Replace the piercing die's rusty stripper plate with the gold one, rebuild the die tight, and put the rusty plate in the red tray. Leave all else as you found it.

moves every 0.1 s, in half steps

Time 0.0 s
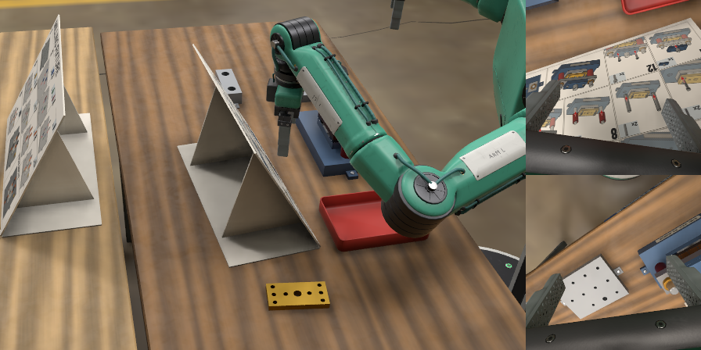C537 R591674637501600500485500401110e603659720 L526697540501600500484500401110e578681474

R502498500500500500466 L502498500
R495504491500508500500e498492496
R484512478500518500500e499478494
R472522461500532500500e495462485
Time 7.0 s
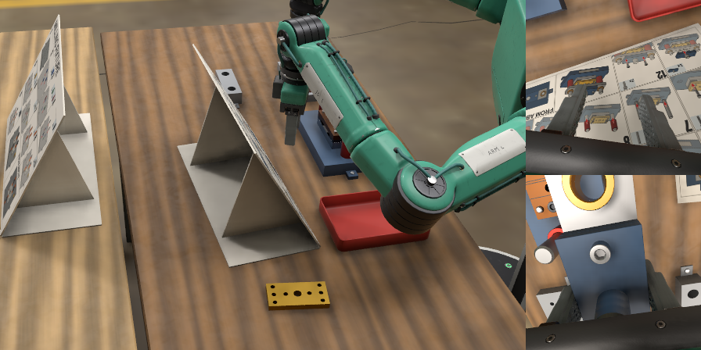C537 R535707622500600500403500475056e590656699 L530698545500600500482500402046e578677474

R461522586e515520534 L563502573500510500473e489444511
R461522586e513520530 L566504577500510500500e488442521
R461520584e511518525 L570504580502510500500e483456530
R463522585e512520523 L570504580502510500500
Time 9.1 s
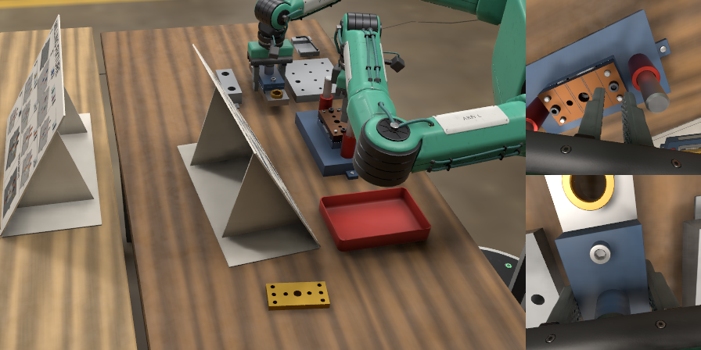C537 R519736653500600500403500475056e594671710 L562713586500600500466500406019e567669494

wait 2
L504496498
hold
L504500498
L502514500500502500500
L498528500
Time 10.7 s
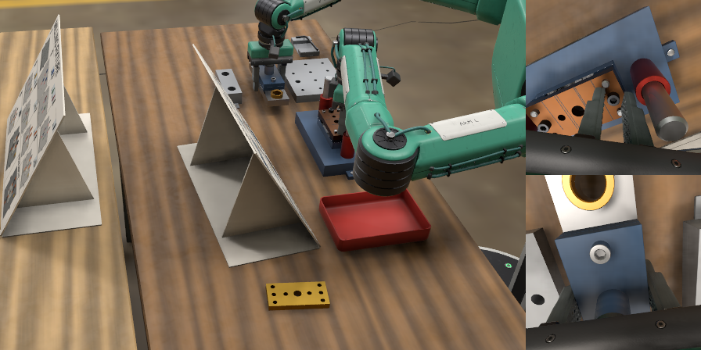C537 R519736653500600500403500475056e594671710 L562722586500600500465500406019e567674493

hold
hold
L502496500500476502500
L502498500500434502500
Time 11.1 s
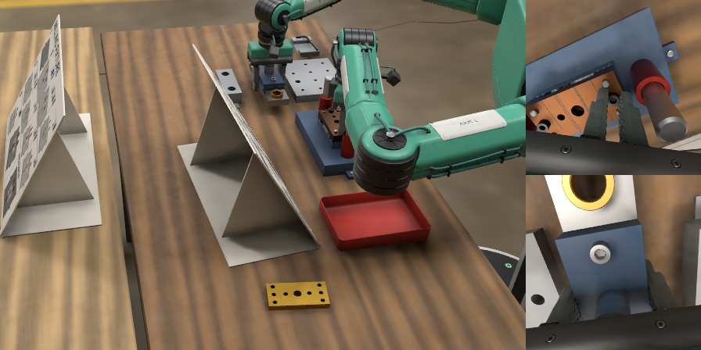C537 R519736653500600500403500475056e594671710 L562722586500600500470500405012e567674493

L502498500500400500500
L502498498502388500500
L502498498502386500500e500498502
Re495502493 L502498498502386500500
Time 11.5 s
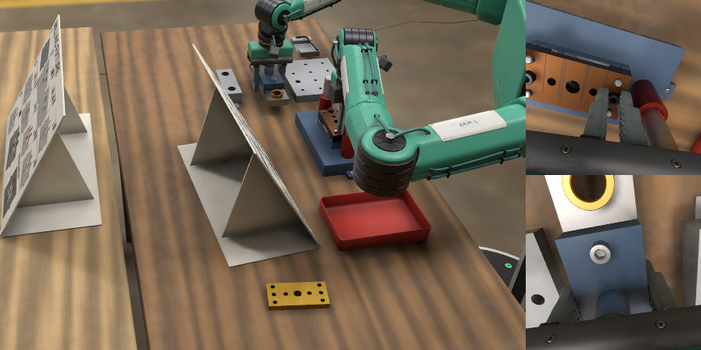C537 R519736653500600500403500475056e595671710 L562722586500600500543500410012e567674494

L504498498500410500500
L504498498500454502500
L504498498500512502514
L504496498500566500507
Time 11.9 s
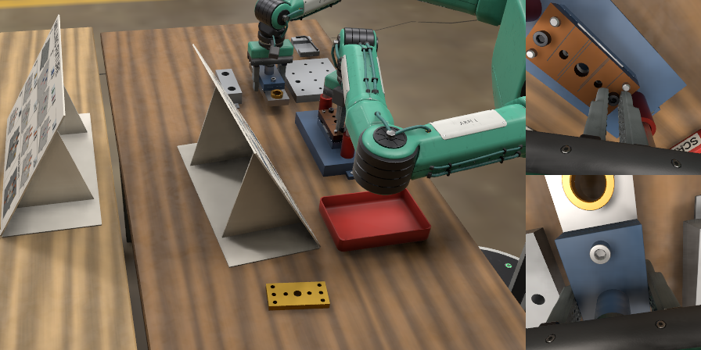C537 R519736653500600500403500475056e595672710 L562722586500600500572500430020e567674493

L504494498500600500500
L502492498500612500500
L502494498500612502500
L504494498500612502500
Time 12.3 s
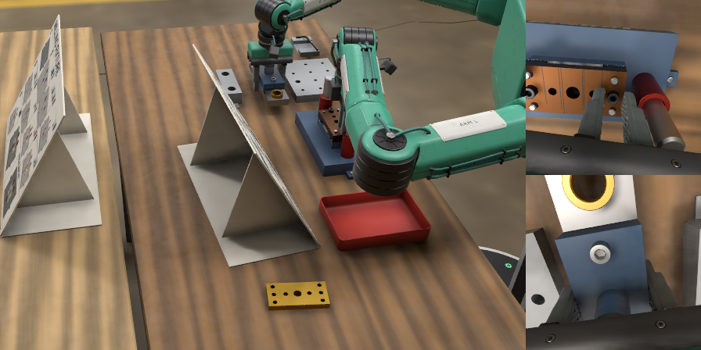C537 R519736653500600500403500475056e595672710 L561721586500600500504500400019e567675493

L504494498500614502500e500498502
L504496500498614500500
L504498498498616500500
L504500498500616500500
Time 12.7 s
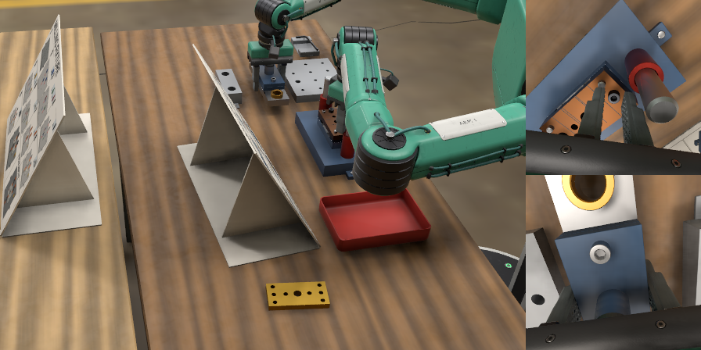C537 R519736653500600500403500475056e595671710 L562721586500600500429500429019e567674494

L502496498500614502500
L504498498500614502500e498498502
Re495496493 L504498500500616502500
L504498498498616500500
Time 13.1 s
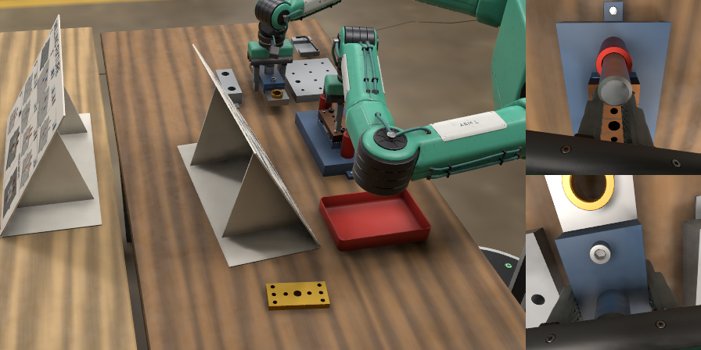C537 R519736653500600500403500475056e595672710 L562721586500600500400500504019e567674493

L502498498500616502500
L504500496500616500500
L504496498500614502500
L504496498500614502500
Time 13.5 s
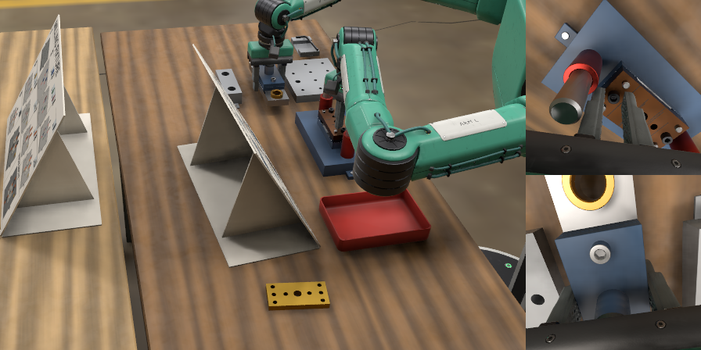C537 R519736653500600500403500475056e594671710 L561721586500600500436500577019e567674493

L504496500500616502500
L504498498500616500500
L504498498500614500500
L502496498500614502500
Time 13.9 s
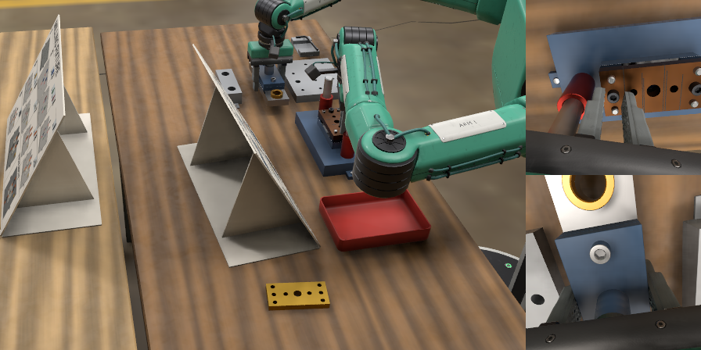C537 R519736653500600500403500475056e594671710 L562721586501600500513500599019e567675493

L502496498500616502500e498498502
Re495498493 L504496498500616502500
L504496498500614500500
L504498498500614500500
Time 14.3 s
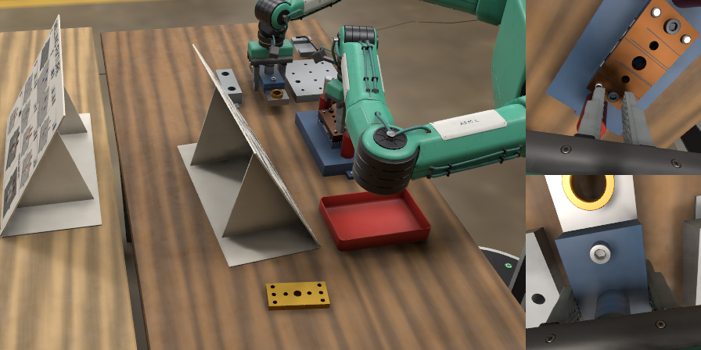C537 R519736653500600500403500475056e595671710 L561720586500600500582500557019e567674493

L504502498500566500481
L502498500500478502500
L504498500500410500500
L504498500500386500500
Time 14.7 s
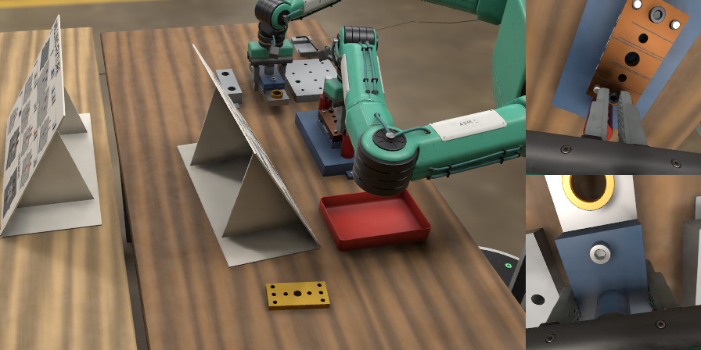C537 R519736653500600500403500475056e594671710 L561721586500600500582500557011e567675494

L504498498502382500500
L504498498502384500500e500500498
Re495504493 L504498498500384500500
Re495502493 L504498498500384500500
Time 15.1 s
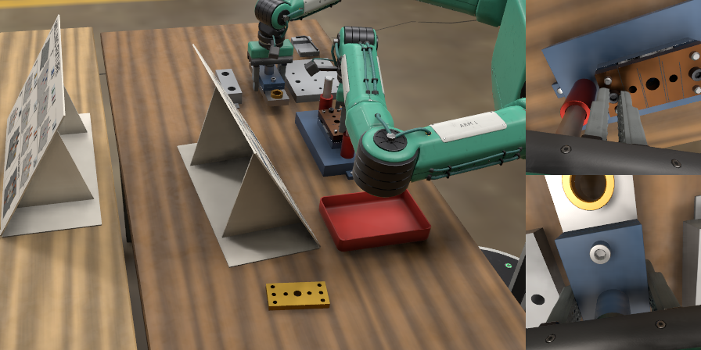C537 R519736653500600500403500475056e595672710 L561721586500600500512500599010e567674493

Re495498493 L504498498500384500500
Re495496493 L504498498500384500500
L504498498500384500500
L504498498500384500500
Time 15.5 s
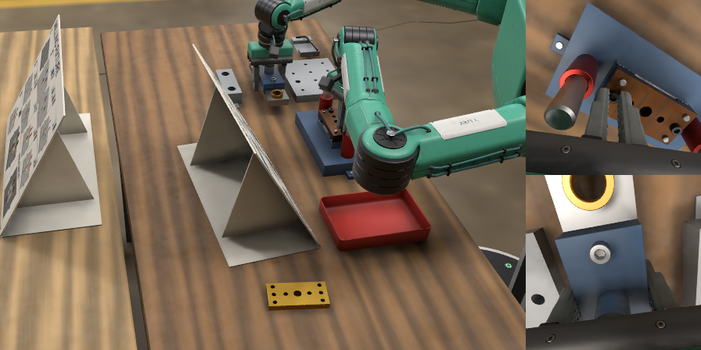C537 R519736653500600500403500475056e594672710 L561721586500600500434500575010e567674494

L504498498502384500500
L504498498502384500500
L504498498502384500500
L504498498500384498500e498500502
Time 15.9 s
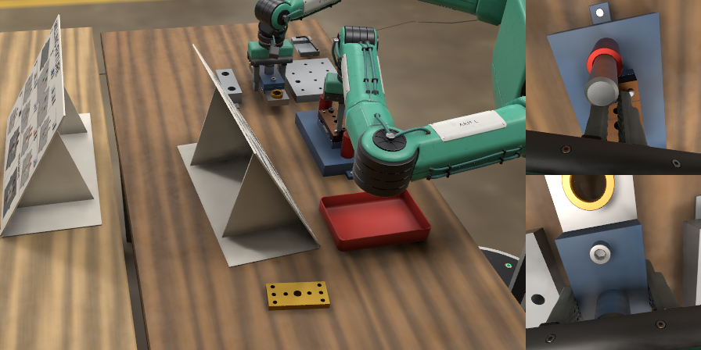C537 R519736653500600500403500475056e595672710 L561721586500600500400500501010e567675494

Re495498493 L504498498500384498500
Re495494493 L504498498500384500500
Re495492491 L504498498502386500500
Re495500493 L504498498502384500500
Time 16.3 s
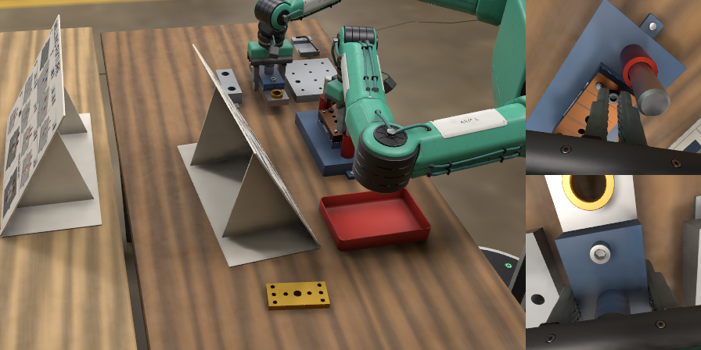C537 R519736653500600500403500475056e594672710 L561721586500600500432500427010e567673493

Re494498495 L504498498500384500500
Re495498493 L504498498500384500500
Re495498493 L504498498502384500500
Re495496493 L504498498502384500500
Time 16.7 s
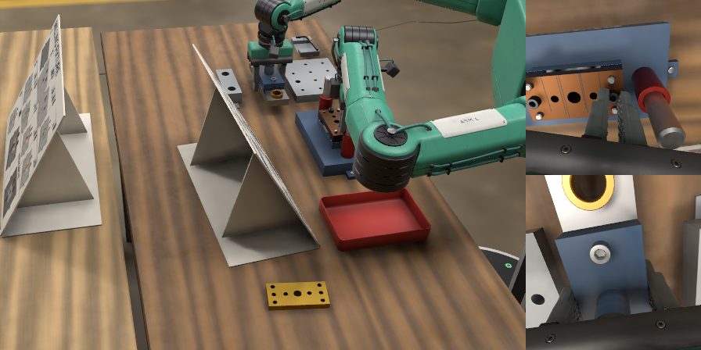C537 R519736653500600500403500475056e595672710 L561721586500600500509500400010e567672493

Re495494493 L504498498502384500500
L504498498502384500500
L504498498502410500500
L504498498500454500500
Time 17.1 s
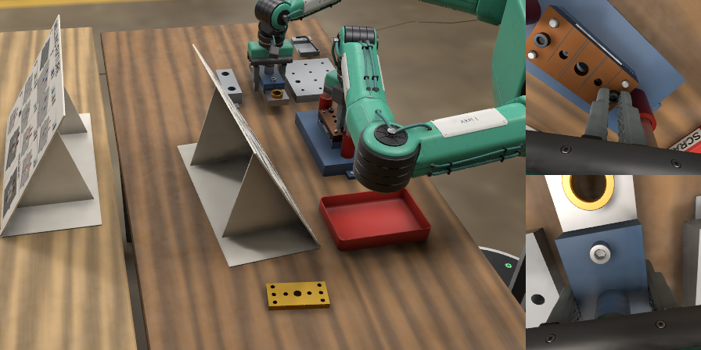C537 R519736653500600500403500475056e595672710 L561721586500600500576500435010e567672493

L504498498500486500500
hold
hold
L504498498500548500514
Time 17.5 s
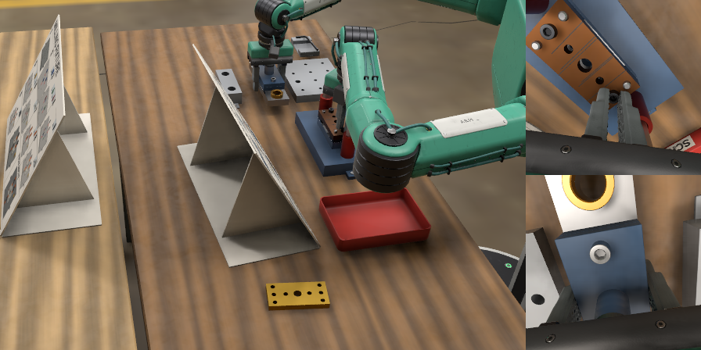C537 R519736653500600500403500475056e595672710 L561721586500600500580500439010e567672493

L504498498500594500509
L504498500500614500500
L504498500500616500500
L504498498500616500500
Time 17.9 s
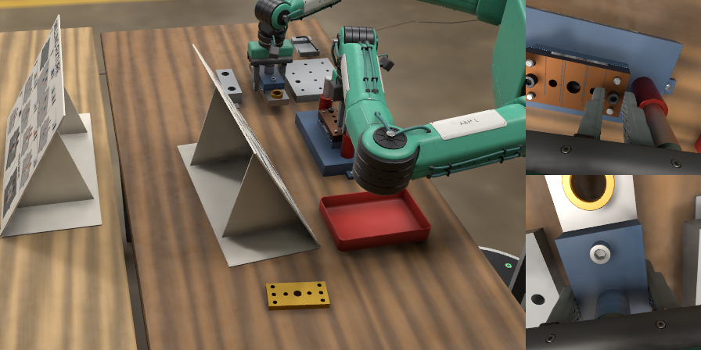C537 R519736653500600500403500475056e595672710 L562721586500600500518500402019e567674494

L504496498500616502500
L504496498500616502500
L504498498498616502500e497496506
Re495490493 L502498498498616500500
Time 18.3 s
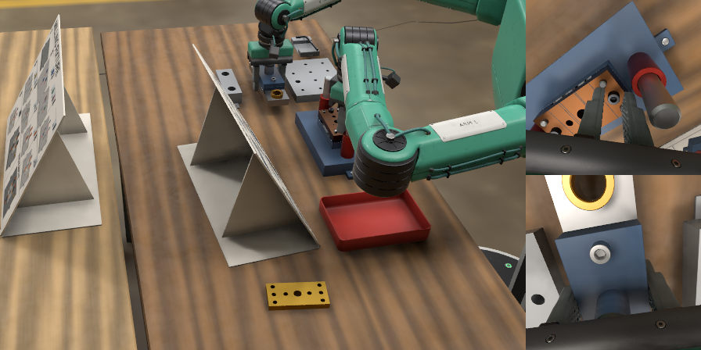C537 R519736653500600500403500475056e595672710 L562721586500600500439500421020e567674494

L502498498500616500500e500502504
L502498498500616500500
L504500498500616502500
L504498500500616502500
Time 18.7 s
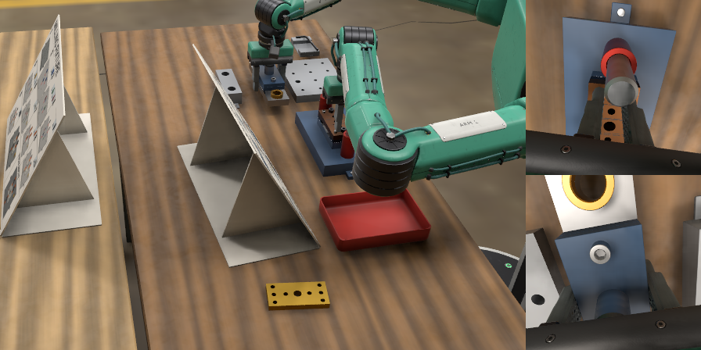C537 R519736653500600500403500475056e594671710 L561721586500600500400500492019e567675494

L504498498500616502500e500500502
L504498498500616502500
L504498498500616502500
L504496498498616500500
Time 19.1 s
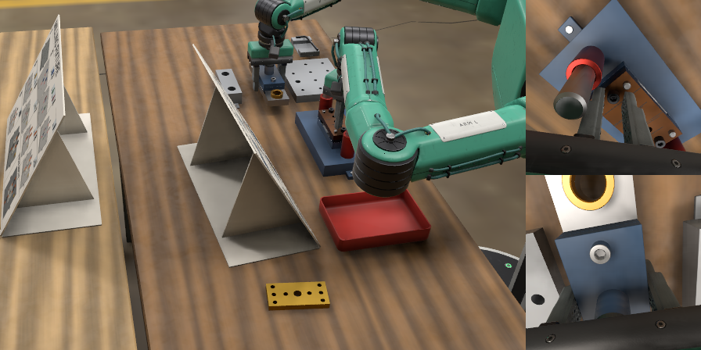C537 R519736653500600500403500475056e594671710 L562721586500600500427500569019e567675493

L504496498498616500500
L504496498500616500500e500500498
L504498498500600502480
L502496498500522502500
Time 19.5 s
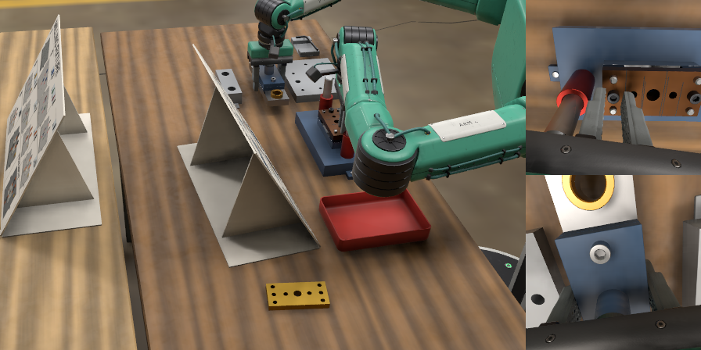C537 R519736653500600500403500475056e595671710 L561721586500600500499500600012e567675494

L504498498500438500500
L504498498502394500500e500500502
L504498498502384500500
L504498498502384500500
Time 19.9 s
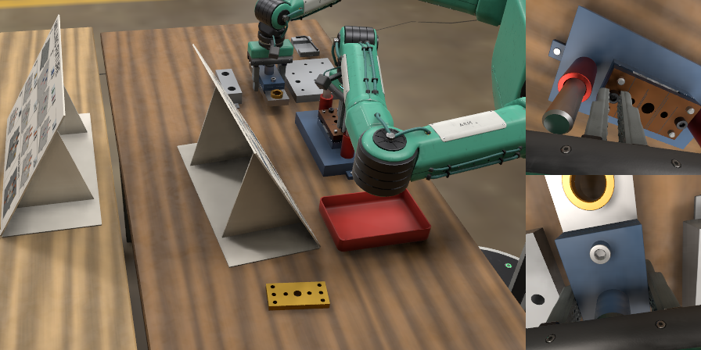C537 R519736653500600500403500475056e594671710 L562721586500600500443500582011e567675494

L504498498500384500500
L504498498500384500500e500498502
L504498498500384500500
L504498498502384500500
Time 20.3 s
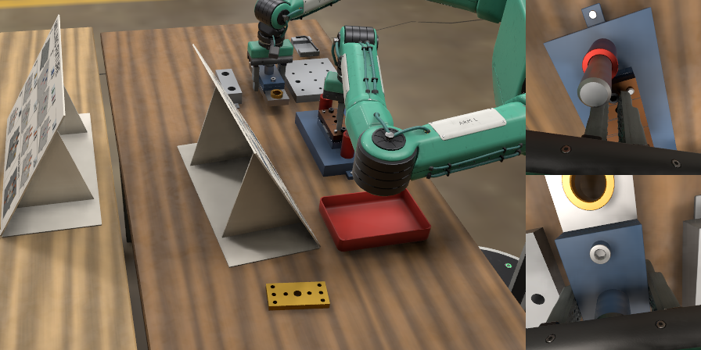C537 R519736653500600500403500475056e594670710 L561721586500600500401500513010e567674494

L504498498502384500500e498502500
L504498498502384498500
L504498498500384498500
L504498498500384500500e498496502
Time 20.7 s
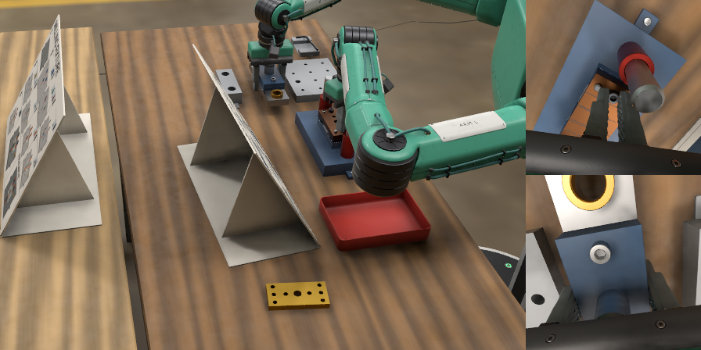C537 R519736653500600500403500475056e595671710 L561721586500600500424500435010e567675494

Re495492493 L504498498500384500500
L504498498502384500500e500500502
L504500498502384500500
L504500498502384500500
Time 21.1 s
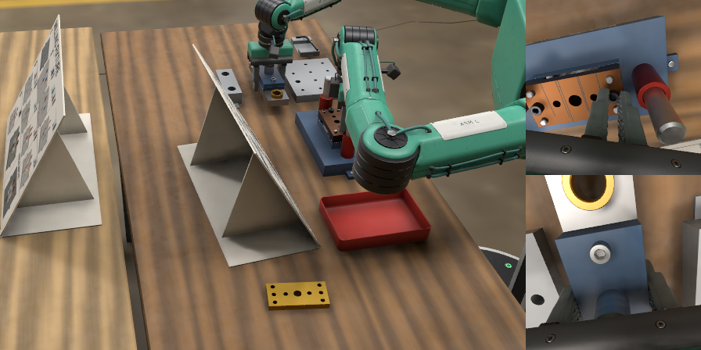C537 R519736653500600500403500475056e595672710 L561721586500600500487500401010e567674494

L504500498502384500500
L504500498502384500500e500500504
L504500498502392500500
L504500500502430500500
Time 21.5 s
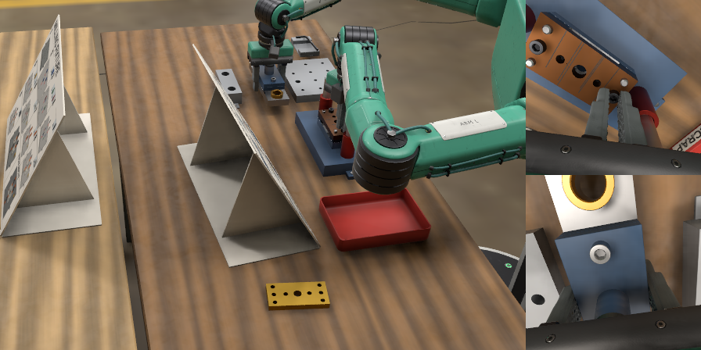C537 R519736653500600500403500475056e595671710 L561721586500600500571500430010e567673494

hold
hold
hold
L504500500500546500514
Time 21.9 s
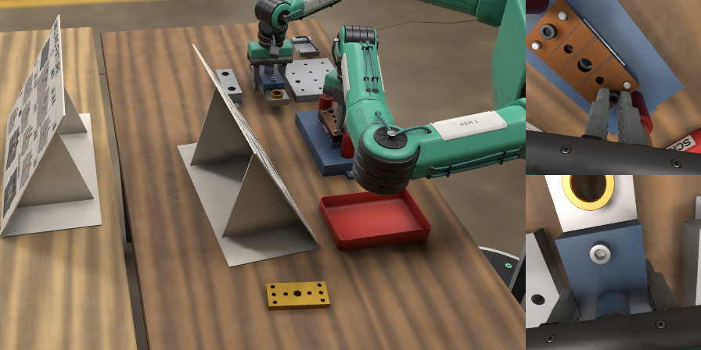C537 R519736653500600500403500475056e595671710 L561721586500600500579500439010e567674494

L504500500500594500509
L504496498500616500500e500500500
L504496498500616500500
L504496498500616500500
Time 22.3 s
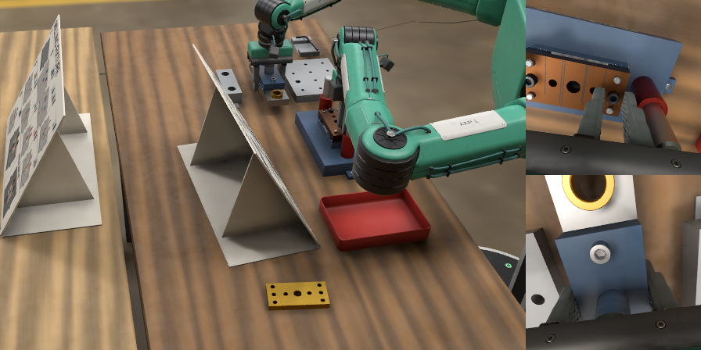C537 R519736653500600500403500475056e595671710 L561721586500600500518500402019e567674493

L504498498500616500500
L502496498500616502500e500500500
L504496498500616502500
L504496498500616502500
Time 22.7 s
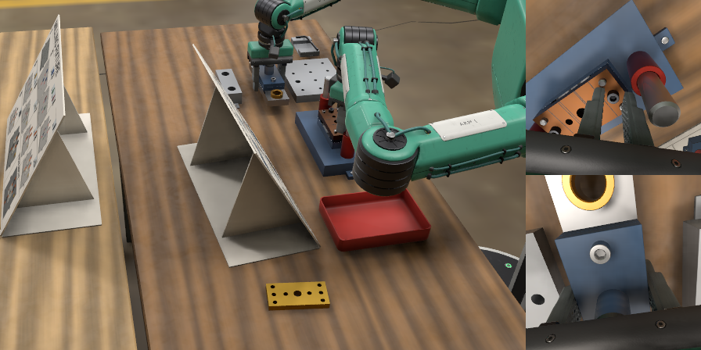C537 R519736653500600500403500475056e594671710 L561721586500600500439500421019e567674493

L504498498498616500500
L502496498498616502500
L504498500500616502500e498498502
Re495500493 L504498498500616500500
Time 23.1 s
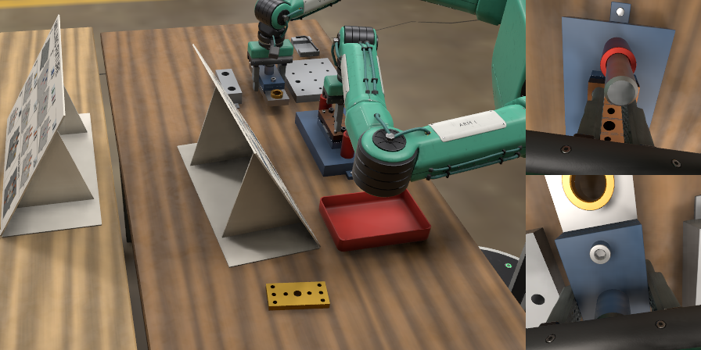C537 R519736653500600500403500475056e595671710 L561721586500600500400500493019e567674494

L504496498500616500500
L502496498500616502500
L504500498500616502500
L504496498500616502500
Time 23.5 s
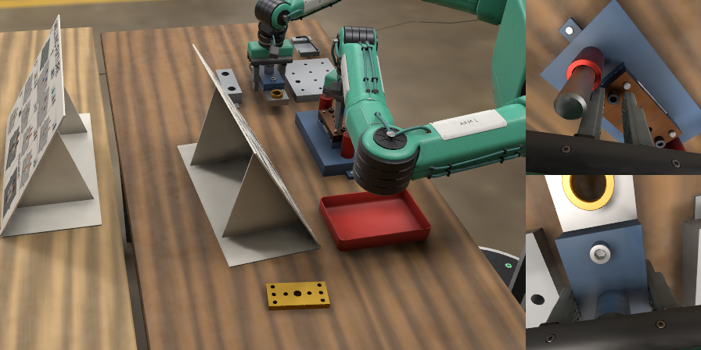C537 R519736653500600500403500475056e594671710 L561721586500600500428500569019e567674493

L504498498500616502500
L504498498500616502500
L504496498498600500480
L504496500500522500500
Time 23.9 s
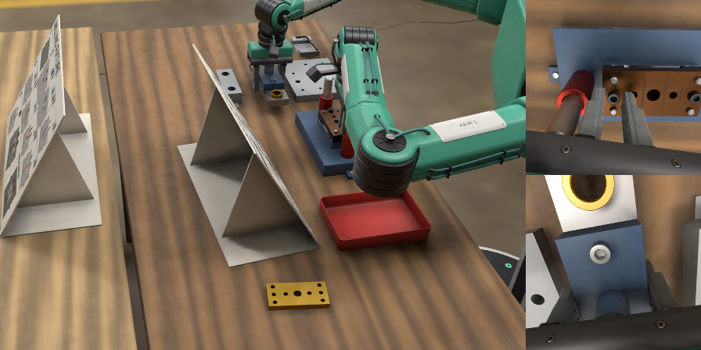C537 R519736653500600500403500475056e595671710 L561721586500600500492500600019e567675494

L504496498500438500500
L504496498502394500500e500498502
L504496498500384500500
L504496498500382500500
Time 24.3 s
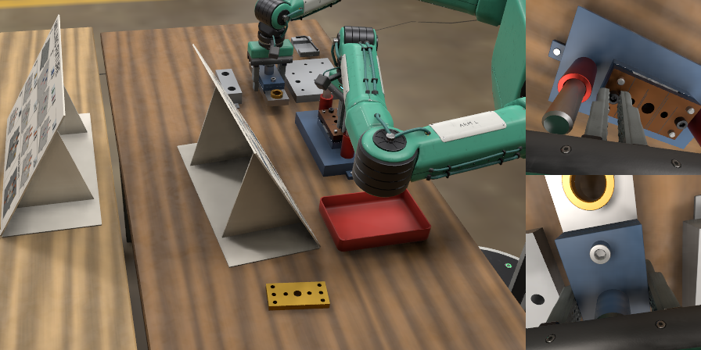C537 R519736653500600500403500475056e595671710 L561721586500600500443500582010e567675494

L504496498500384500500
L504498498502384500500e500498504
L504498498502384500500
L504498498500384500500
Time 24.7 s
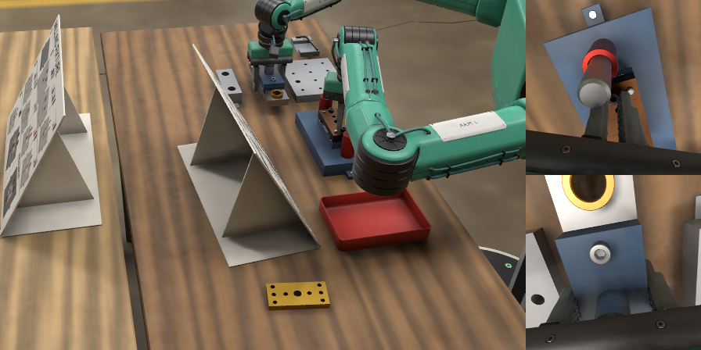C537 R519736653500600500403500475056e595672710 L561721586500600500401500513010e567674493

L504498498500384500500
L504498498502384500500e500498504
L504498498502384500500
L504498498502384500500
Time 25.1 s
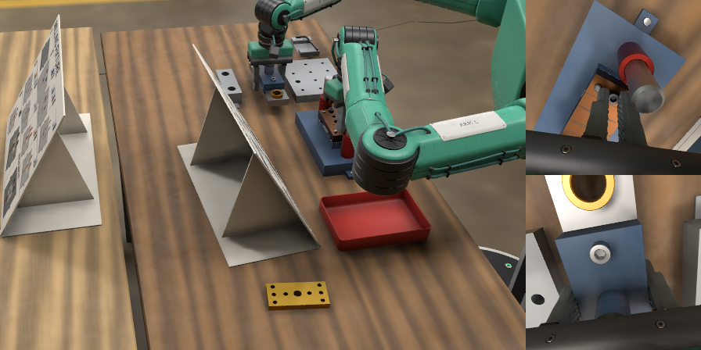C537 R519736653500600500403500475056e595672710 L561721586500600500424500435010e567674494

L504498498500384500500
Re495490493 L504498498502384498500e500500502
L504498498502384500500
L504498498502384500500
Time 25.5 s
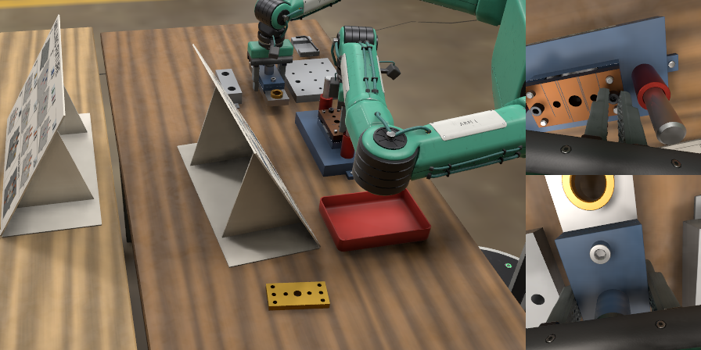C537 R519736653500600500403500475056e594671710 L561721586500600500497500400010e567674493

L504498498500384500500
L504498498502384500500e500496500
L504498498502392500500
L504498498502432500500
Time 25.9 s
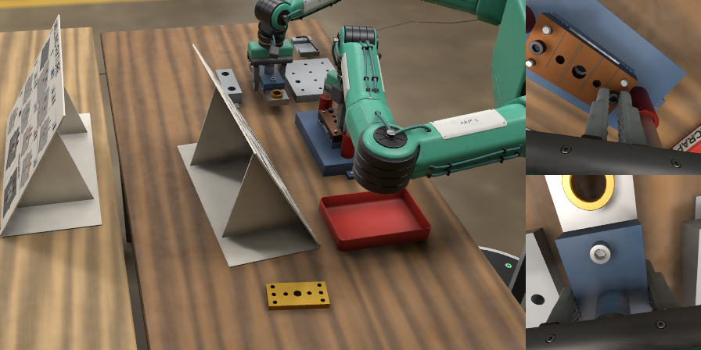C537 R519736653500600500403500475056e594671710 L561721586500600500571500430010e567673493

L504498498500474500500
hold
hold
L504498498500546500514
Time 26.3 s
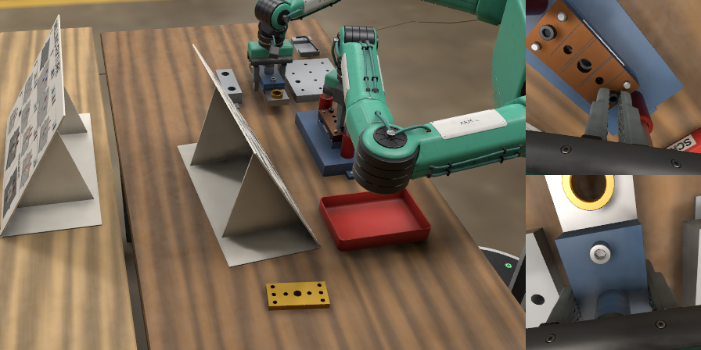C537 R519736653500600500403500475056e594671710 L561721586500600500579500438010e567673494

L504498498500592500509
L504498500500614500500
L504498500500616500500e498498502
Re495500493 L504496498500616502500
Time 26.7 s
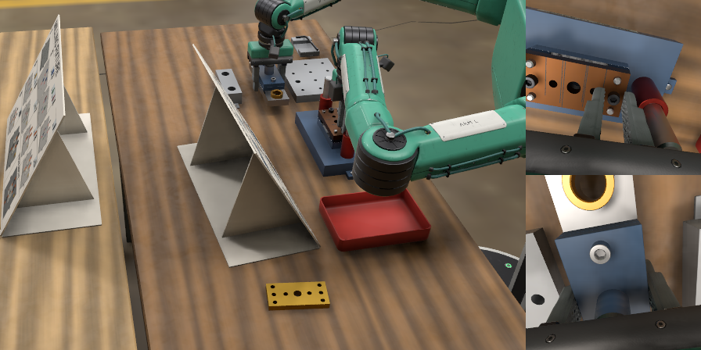C537 R519736653500600500403500475056e595671710 L562721586500600500517500401019e567674494

L502496498500616502500e500502500
L502494498500616502500
L504500498498616500500
L504496498498616500500
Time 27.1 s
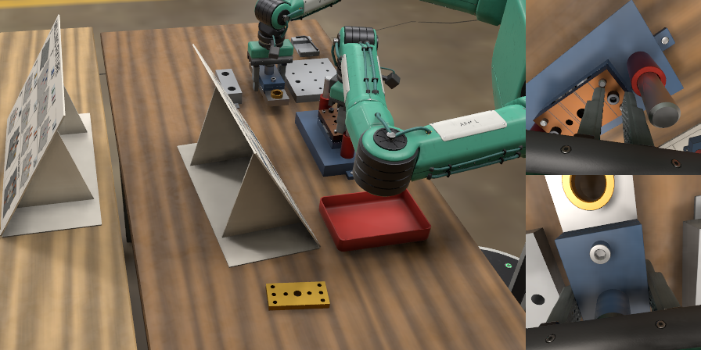C537 R519736653500600500403500475056e595671710 L561721586500600500439500421019e567674493

L504498498500616502500
L504498498500616502500e500502500
L504496498500616502500
L504496500498616500500
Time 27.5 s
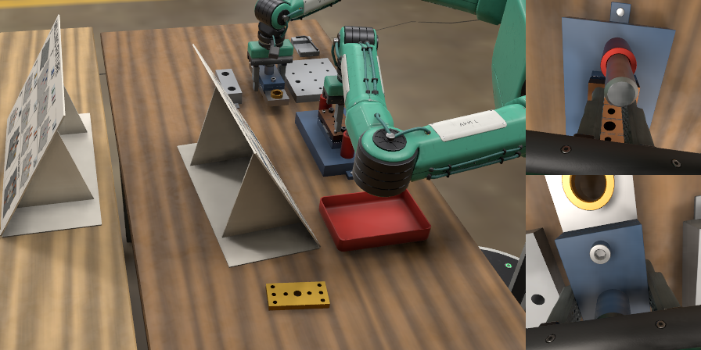C537 R519736653500600500403500475056e594671710 L561721586500600500400500493019e567674493

L504498498498616500500
L504498498500616502500e500502500
L504498498500616502500
L504496498500616502500
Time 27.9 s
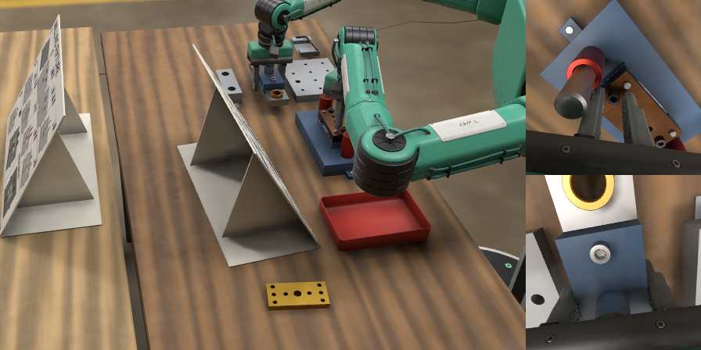C537 R519736653500600500403500475056e594671710 L562721586500600500428500569019e567675494

L504496500500616500500
L502498498500616500500e500502500
L502498498500600500480
L504496498500522502500
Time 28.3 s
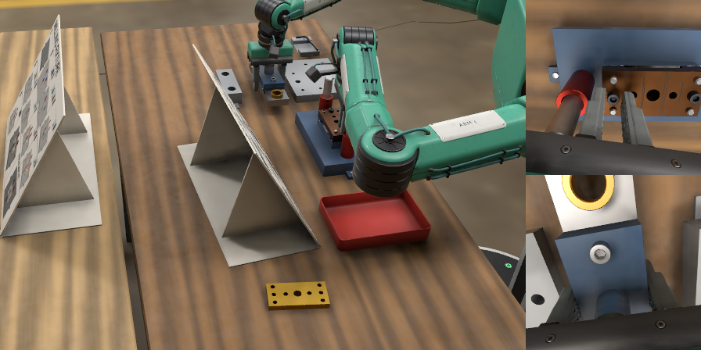C537 R519736653500600500403500475056e595671710 L561721586501600500499500600012e567675494

L504496498500438502500
L504496498500394500500e498498502
Re495498493 L504496498502386500500
L504496498502384500500
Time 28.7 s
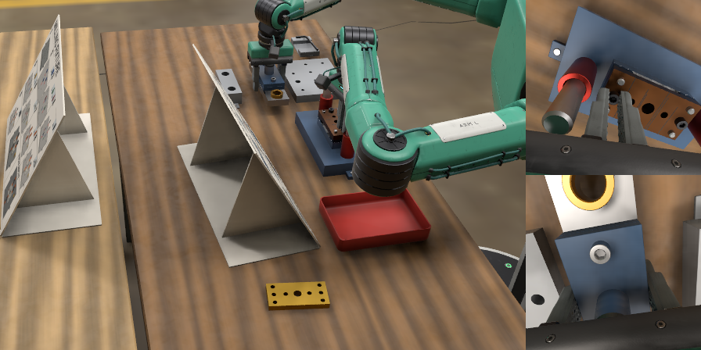C537 R519736653500600500403500475056e595672710 L561721586500600500444500583011e567674493

L504496498500384500500
L504496498500384500500
L504496498502384500500
L504496498502384500500
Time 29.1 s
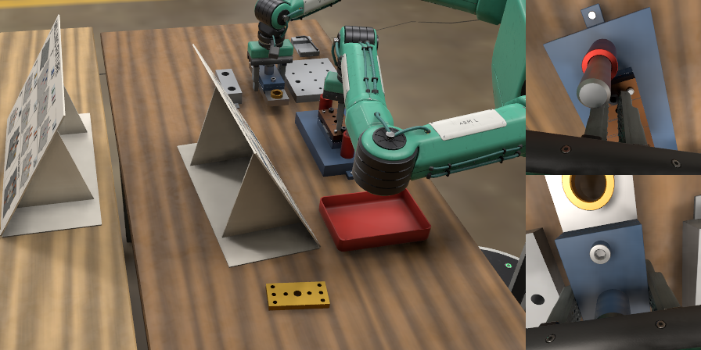C537 R519736653500600500403500475056e594671710 L561721586500600500403500524011e567674494

L504498498502384500500
L504498498500384498500e498498502
Re495496493 L504498498500384498500
L504498498502384500500e500500504
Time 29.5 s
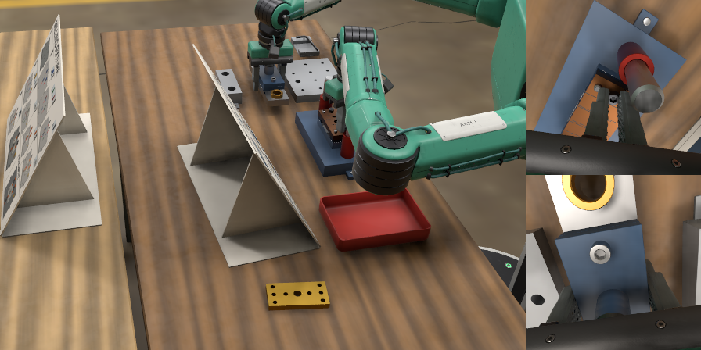C537 R519736653500600500403500475056e595672710 L561721586500600500424500435011e567673494

L504498498502384500500
L504498498502384500500
L504498498500384498500
L504498498500384500500e498496502
